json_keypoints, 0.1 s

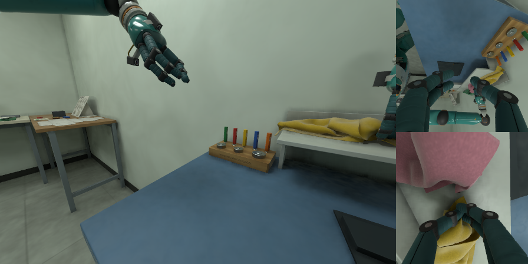R 634 -241 1009, -2 1 -100, -92 40 2, 0, tips 0 -6 145, 12 -2 144, -12 5 148. L 471 211 1132, 7 -64 -76, 100 0 9, 30, tips 0 24 145, 12 -23 146, -12 -23 147. Base. Head 24 14. Camera 193 38 1083, 88 40 -25, 41 -91 0
{"right": {"points": [635.9, -242.6, 1128.8, 642.8, -245.5, 1008.6, 624.5, -237.4, 1009.0], "thumb": [0.0, -5.6, 144.6], "index": [11.5, -2.3, 144.3], "middle": [-11.5, 5.2, 147.6]}, "left": {"points": [462.5, 288.5, 1223.8, 496.0, 211.2, 1134.7, 446.1, 211.1, 1130.1], "thumb": [0.0, 24.3, 145.3], "index": [11.5, -22.9, 146.2], "middle": [-11.5, -23.1, 146.5]}, "base": [0.0, 0.0, 0.000], "head": [0.420, 0.248]}

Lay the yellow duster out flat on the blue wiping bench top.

{"right": {"points": [631.2, -239.3, 1143.8, 640.9, -243.1, 1023.8, 622.6, -235.2, 1023.8], "thumb": [0.0, 14.0, 133.4], "index": [11.5, -13.3, 138.0], "middle": [-11.5, -14.5, 137.8]}, "left": {"points": [462.7, 288.4, 1223.0, 496.1, 211.2, 1133.9, 446.2, 211.1, 1129.3], "thumb": [0.0, 23.6, 145.6], "index": [11.5, -23.5, 146.5], "middle": [-11.5, -23.4, 146.7]}, "base": [-0.1, 0.0, 0.000]}
